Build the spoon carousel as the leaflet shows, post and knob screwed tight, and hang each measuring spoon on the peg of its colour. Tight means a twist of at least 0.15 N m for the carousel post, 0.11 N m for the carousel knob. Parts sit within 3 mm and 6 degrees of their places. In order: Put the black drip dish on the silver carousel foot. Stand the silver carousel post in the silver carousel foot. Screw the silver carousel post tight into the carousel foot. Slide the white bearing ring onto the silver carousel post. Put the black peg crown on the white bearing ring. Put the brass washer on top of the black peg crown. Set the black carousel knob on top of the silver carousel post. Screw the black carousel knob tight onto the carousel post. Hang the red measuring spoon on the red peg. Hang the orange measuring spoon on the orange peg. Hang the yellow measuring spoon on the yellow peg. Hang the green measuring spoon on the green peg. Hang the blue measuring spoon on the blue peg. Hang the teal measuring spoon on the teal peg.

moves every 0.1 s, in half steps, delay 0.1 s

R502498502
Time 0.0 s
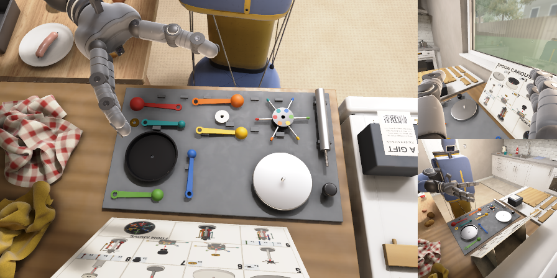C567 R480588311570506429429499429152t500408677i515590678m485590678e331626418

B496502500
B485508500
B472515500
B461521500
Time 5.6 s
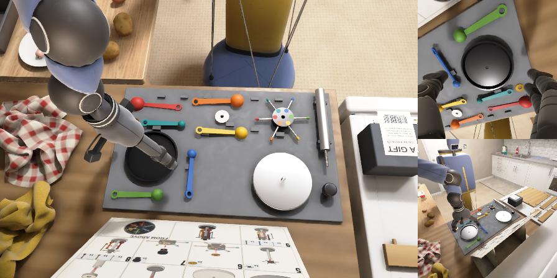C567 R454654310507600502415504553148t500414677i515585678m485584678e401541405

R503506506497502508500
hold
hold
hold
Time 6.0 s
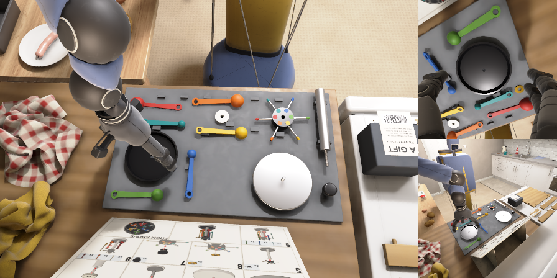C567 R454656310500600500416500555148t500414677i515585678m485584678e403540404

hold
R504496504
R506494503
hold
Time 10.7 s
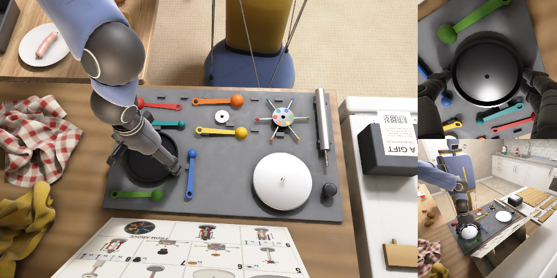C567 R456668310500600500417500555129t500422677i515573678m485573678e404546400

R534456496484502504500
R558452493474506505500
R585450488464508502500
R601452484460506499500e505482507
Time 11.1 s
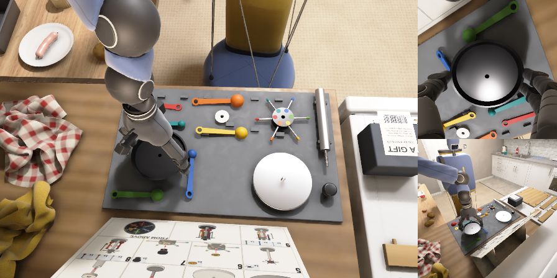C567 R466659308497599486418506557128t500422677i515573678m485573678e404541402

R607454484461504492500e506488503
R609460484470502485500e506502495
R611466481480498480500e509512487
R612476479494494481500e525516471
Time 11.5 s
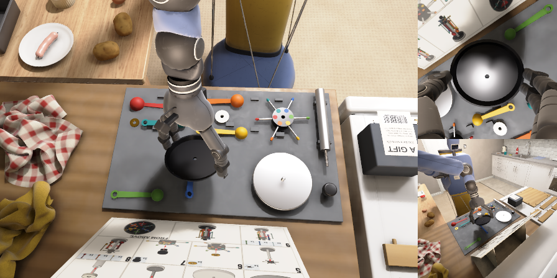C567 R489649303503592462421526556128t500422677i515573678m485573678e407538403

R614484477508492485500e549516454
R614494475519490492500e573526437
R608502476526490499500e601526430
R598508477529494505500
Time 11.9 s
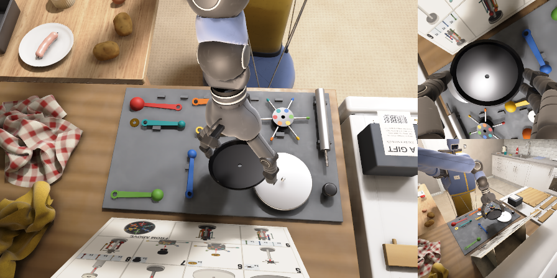C567 R514647297513595470420528553128t500422677i515573678m485573678e418540393

R588510480527496509500
R577516483526496513500e640522442
R569520484524496515500e641534446
R559530487518498514500e635520462
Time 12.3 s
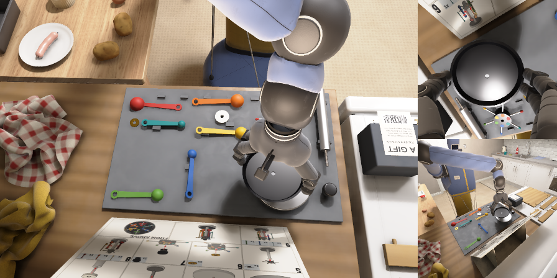C567 R532651293506599492417510555128t500422677i515573678m485573678e447543379

R541532491511500511500e606510478
R520514498505500506500
hold
hold
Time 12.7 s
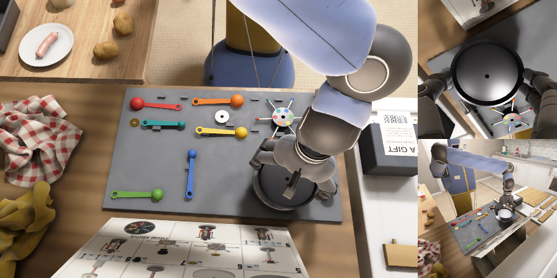C567 R539656291500600500416500555128t500422677i515573678m485573678e468546374

hold
hold
hold
R502500500
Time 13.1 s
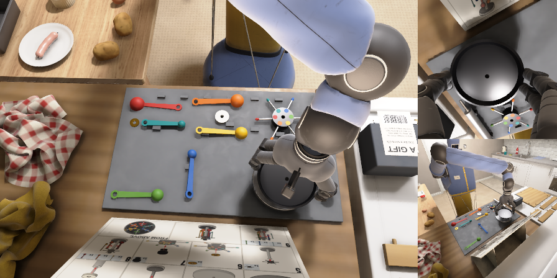C567 R539656291500600500416500555128t500422677i515573678m485573678e468546374

hold
hold
hold
R499496508
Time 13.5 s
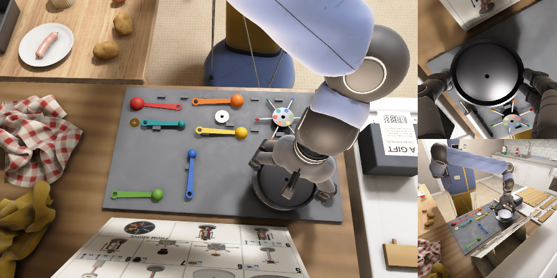C567 R538657291500600500416500555128t500422677i515573678m485573678e468546374

R495496513
hold
R500498504
hold
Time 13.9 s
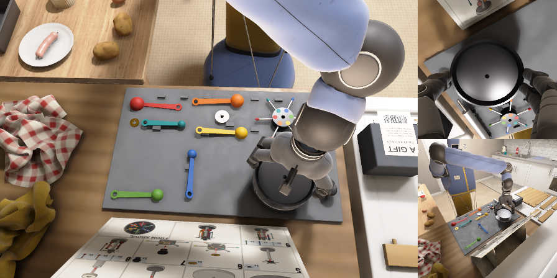C567 R538656292500600500416501555128t500422677i515573678m485573678e466545374

hold
hold
R502500502
R502506504
R502508504
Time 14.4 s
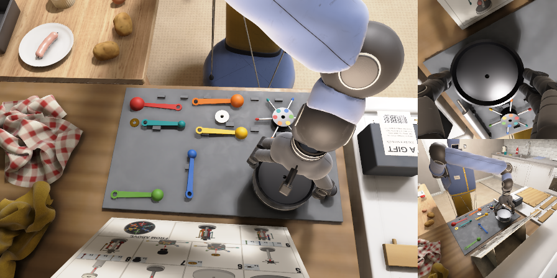C567 R538657292500600500416500555128t500422677i515573678m485573678e466546374

R502508502
R502508502
R502508502
R502506502
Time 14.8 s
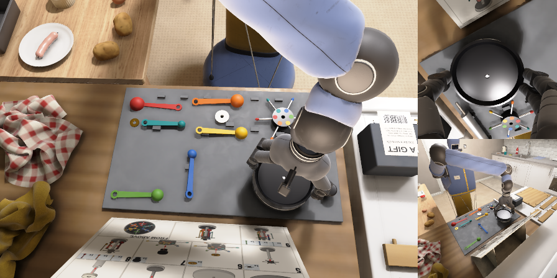C567 R538660293500600500416500555128t500422677i515573678m485573678e466547374

R502508502
R502508502
R502508502
R502508502
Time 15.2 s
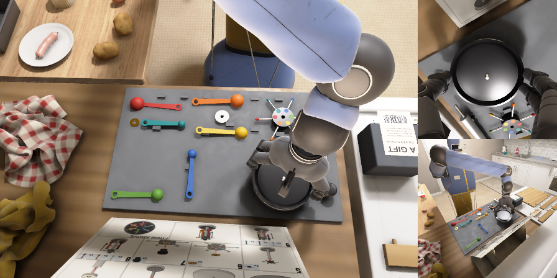C567 R538662293500600500416500555128t500422677i515573678m485573678e465548373

R502508502
R502508502
R502508502
R502498502
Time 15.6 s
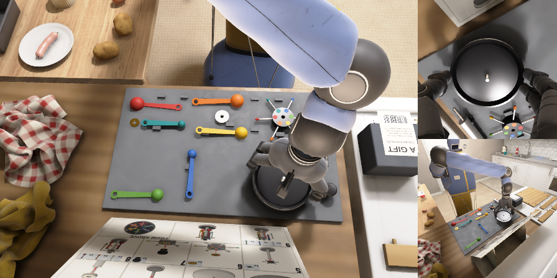C567 R538664293501600500416501555128t500422677i515573678m485573678e465550372

R502496502
hold
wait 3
R502498502500502502500t500518502i500485502m500485502
Rt500508501i500493501m500493501
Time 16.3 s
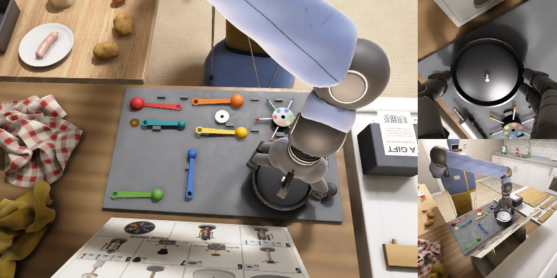C567 R538664293501600500416501555128t500422677i515573678m485573678e465550372

Rt500499500i500501500m500501500
Rt500498500i500502500m500502500
Rt500498500i500503500m500503500
Rt500497500i500504500m500504500
Rt500492500i500510500m500510500
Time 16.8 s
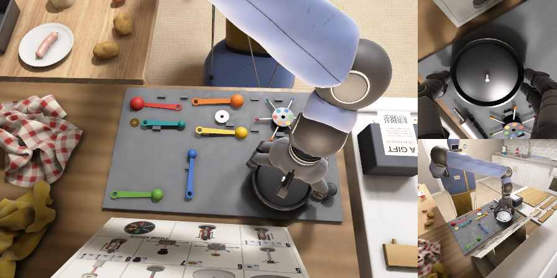C567 R538664293500600500417500555134t500419677i515576678m485575678e466550372

R502492502t500494500
R502470502t500497500m500506500
R502450502500498500500
R502462504
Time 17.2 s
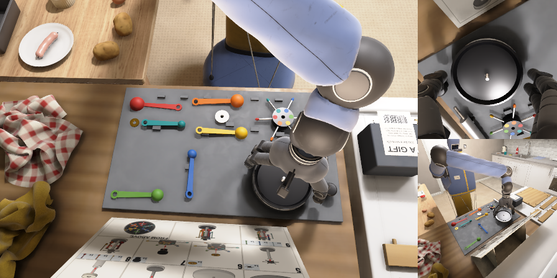C567 R538661292500600500417500555150t500412677i515585678m485585678e466548373

hold
hold
R502498500
hold
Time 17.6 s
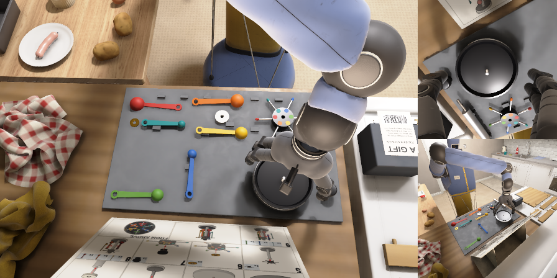C567 R538657293500600500416500555150t500413677i515586678m485585678e466546374

hold
hold
R502496502
hold
hold
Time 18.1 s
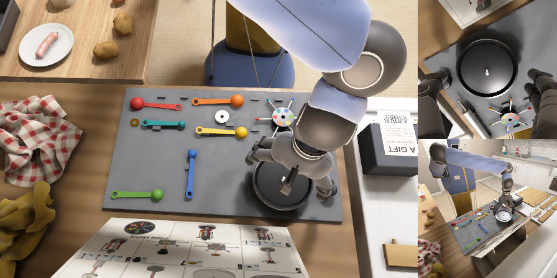C567 R538657293500600500416500555150t500413677i515586678m485585678e466546374

hold
R493474525484504502500t500509500i500491500m500491500
R484452550466510506500t500513500i500488500m500487500
R476448567456516503500i500488500m500488500
R478462573452520501500t500507500i500489500m500488500
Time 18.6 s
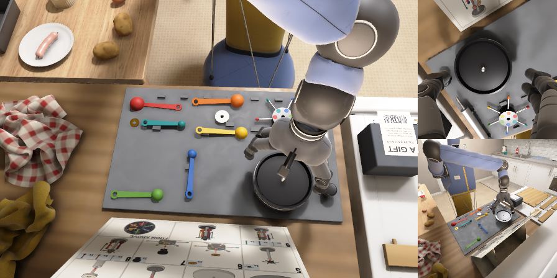C567 R536652297497599488418505557134t500421677i515578678m485577678e457540379

R481472577451524498500t500505500i500488500m500488500
R485476580451528492500t500505500i500488500m500488500e450462540
R487474582452532483500t500506500i500488500m500488500e468464534
R489474580455536479500t500508500i500488500m500488500e489470523
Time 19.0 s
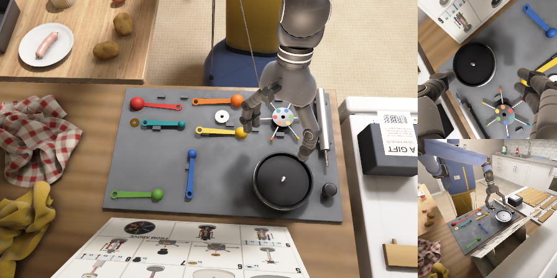C567 R531645313494588452430531565112t500429677i515564678m485563678e442530389

R494478573463536472500t500509500i500488500m500488500e506474517
R502480566468536467500t500509500i500488500m500488500
R507480560474536463500t500509500i500488500m500488500e545452523
R512480555479536458500t500509500i500488500m500488500e574416546
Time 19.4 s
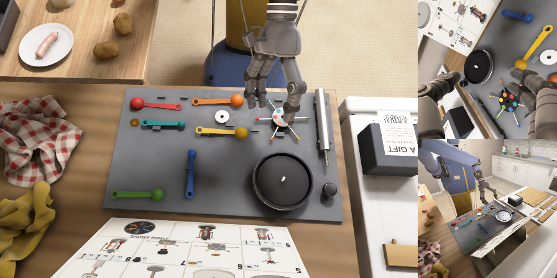C567 R529639329495570429459563566088t500439677i515550678m485549678e442522394

R518482550487538453500t500510500i500488500m500488500e570422546
R521484542495538452500t500510500i500495500m500495500e537462526
R522488532500538452500t500512500i500495500m500495500e509490507
R525492523506538451500t500512500i500496500m500497500e494500501
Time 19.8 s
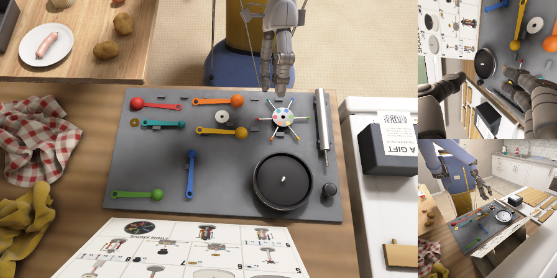C567 R532635340496563422503578563063t500450677i515537678m485536678e456508402

R530494517510538450500t500512500e488506497
R536496514515536452500t500502499i500496499m500496499e481512494
R539500508519538456500t500507498i500492499m500493499e478520486
R540504501523538459500t500503500i500498500m500498500e475528479
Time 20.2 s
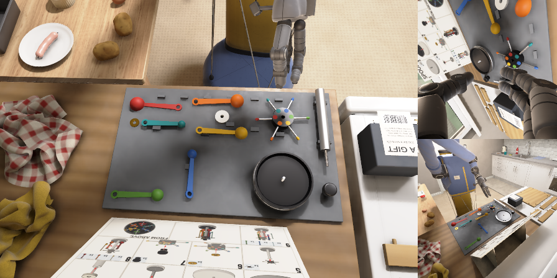C567 R538635344499569427549564560047t500463677i515533678m485533678e455508402

R542508495528540463500t500509498i500496499m500496499e477534474
R543510489530540464500t500500501i500504501m500504501e482538470
R546516483533542468500e492544465
R546520481535542472500t500497501i500504501m500504501
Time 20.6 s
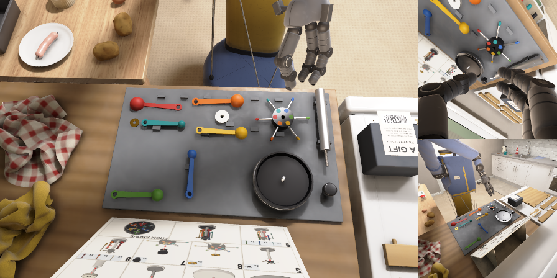C567 R547637343501582442581533549037t500469675i515529677m485529677e453514397

R548524476538542478500
R549528470540542481500
R550538466541544487500
R552544462543544493500
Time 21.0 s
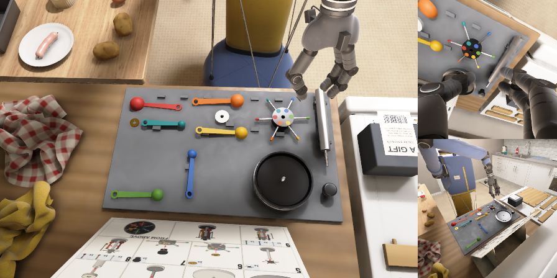C567 R557643338502595467597506524044t500466676i515532678m485532678e456526387

R548544462540536497500e567564452
R539544467532528500500e569546466
R524530481518518500500e552524482
R511510493506506499500
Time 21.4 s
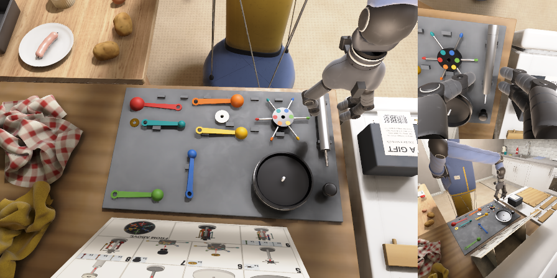C567 R567653330500600497600500496044t500466676i515532678m485532678e471538377

R502498500500500500500
hold
hold
hold
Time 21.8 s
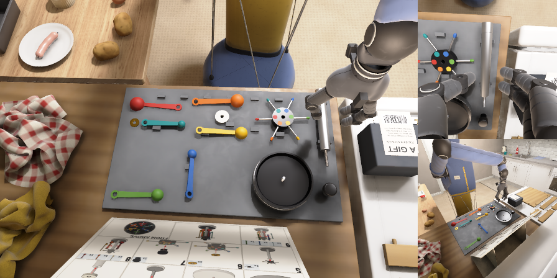C567 R568655329500600500600500493044t500466676i515532678m485533678e474539377

hold
R500500502
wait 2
R502504500
R498528500
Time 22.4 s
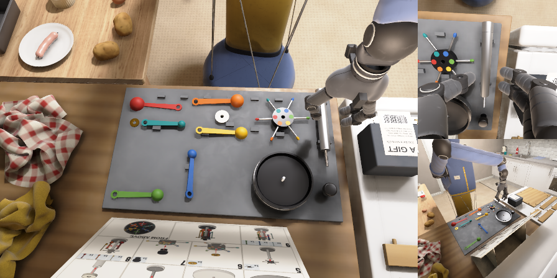C567 R568655329500600500600500493044t500466676i515532678m485533678e473539377

R494552501500498500500
R494556501
R498542502
R500522504
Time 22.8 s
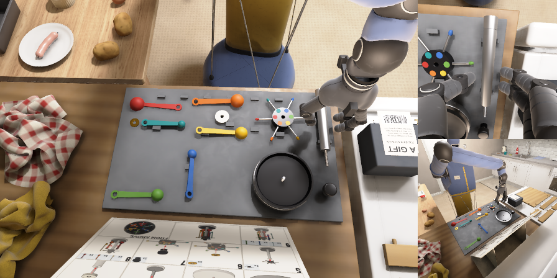C567 R567666329500600500600500494044t500466676i515532678m485533678e472547373

Re504500500
hold
hold
Rt500504500i500495500m500495500
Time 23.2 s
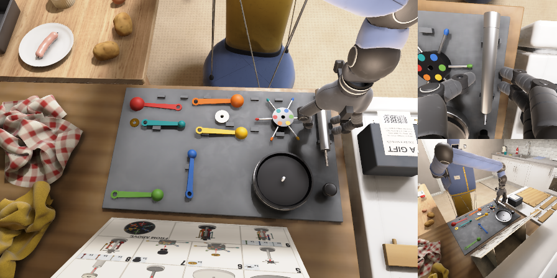C567 R567667329500600500600500494044t500466676i515532678m485533678e473546373

R502498500500502500500t500505500
Ri500494500m500495500
Rt500505500i500494500m500495500
Rt500504500i500495500m500495500
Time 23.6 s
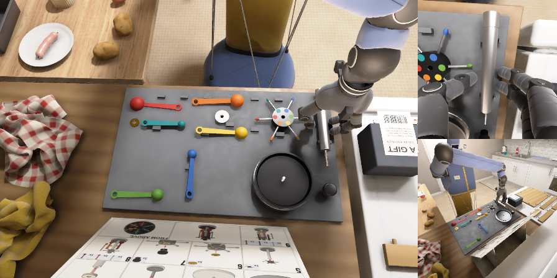C567 R567668329500600500600500493035t500470676i515528678m485528678e473546373

Rt500504500i500494500m500495500
Rt500504500i500494500m500495500
Rt500504500i500494500m500495500
Rt500504500i500499500m500495500
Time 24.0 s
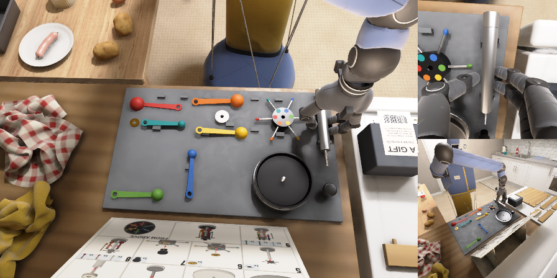C567 R567667329500600500600500493025t500475676i515522678m485523678e473546373

Rt500504500m500500499
Rt500504499i500495498m500496498
Rt500512495i500487495m500489496
Rt500520491i500480492m500482493
Rt500522490i500479492m500480493
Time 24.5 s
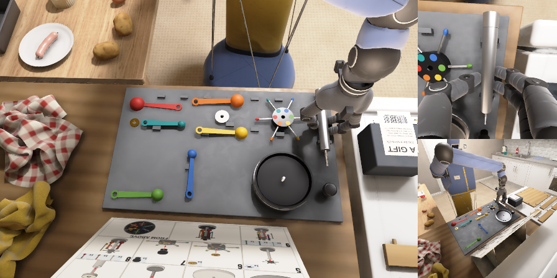C567 R567668329500600500600500493019t500479676i515520678m485521678e473546373

hold
R500494502
R500478502498498500500
R498460500494494499500
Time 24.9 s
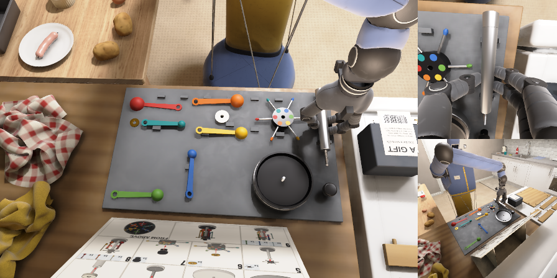C567 R567667329500600500600500493017t500479676i515519678m485519678e473546373

R492452497481488494500
R483452492468480488500
R474452487458472483500
R472450485453468479500
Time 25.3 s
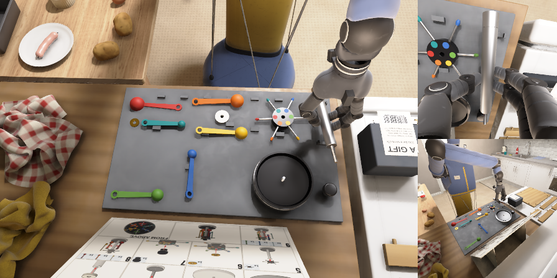C567 R564657326507598482600494506017t500479676i515519678m485519678e464540377

R472452483455462479500e375492536
R469452479455458479500
R469454475459456478500
R466460470463454478500
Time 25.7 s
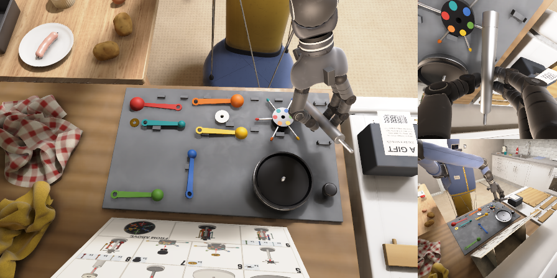C567 R558647322530585456592487538017t500479676i515519678m485519678e437537386

R466464464467454474500e344584540
R465470462469454471500
R465474458468454469500
R463478454468456465500
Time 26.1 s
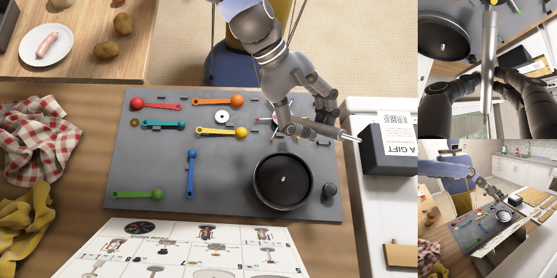C567 R551639313560565453570485570017t500479676i515519678m485519678e406552395

R460484450469458461500e401636533
R460490446467460457500e426636524
R459496444465466456500
R462502446467472455500
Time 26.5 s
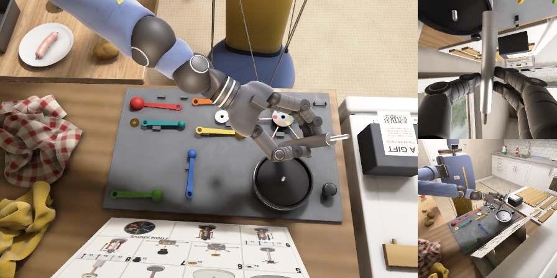C567 R543634302587534464542489590017t500479676i515519678m485519678e386578401

R466510452471478457500
R471516461476486465500
R483514478485494478500
R495506494493498489500
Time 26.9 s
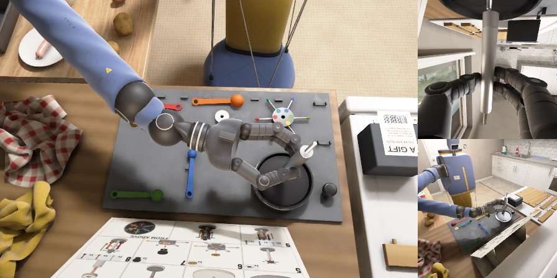C567 R536636293596503473527499596017t500479676i515519678m485519678e383604401

R504498502
hold
hold
hold
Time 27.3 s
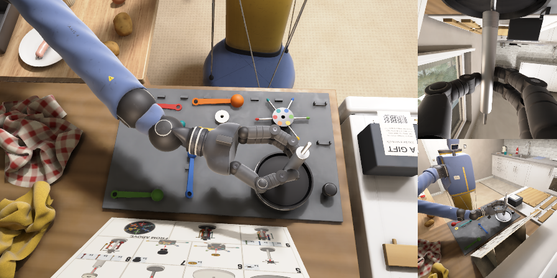C567 R536636293596500474526500596017t500479676i515519678m485519678e383609401

hold
R504500502
R506504499
R504508500
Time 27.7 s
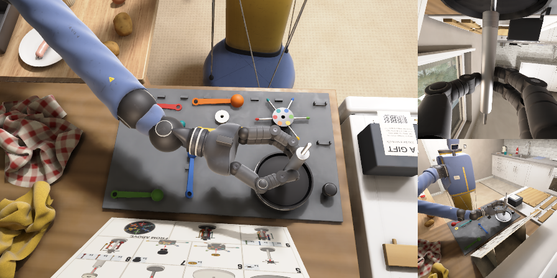C567 R536637292596500474526500596017t500479676i515519678m485519678e384609400

R502508502
R502498502
hold
hold
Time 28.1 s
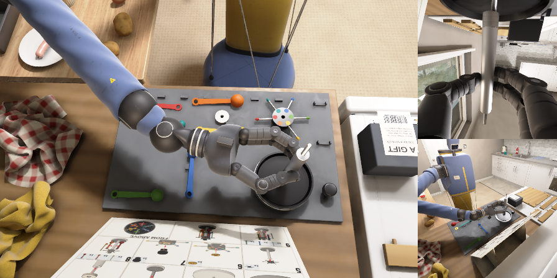C567 R536637292596499474526500596017t500479676i515519678m485519678e384610400

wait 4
R502496502
R502494504
hold
hold
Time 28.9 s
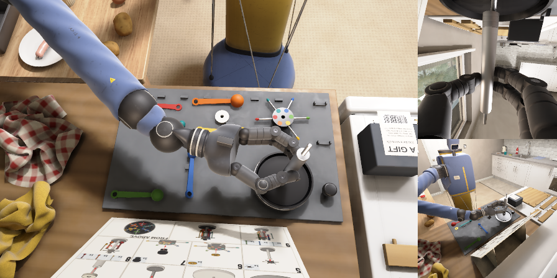C567 R536637292596500473527500596017t500479676i515519678m485519678e384610400

R504498502
R504502502
R502506502
R502508502
R502512502
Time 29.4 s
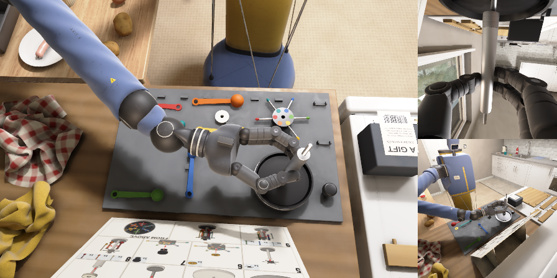C567 R536637292596499474526500596017t500479676i515519678m485519678e384610400

R502498502
hold
hold
R502498502
